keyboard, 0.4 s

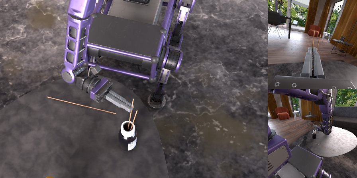R 29 1327 746, 82 1 -57, -56 -13 -82, 2. Camera 1971, 3 85 53, 100 -3 0

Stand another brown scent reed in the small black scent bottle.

> a1 f8 s1 x2
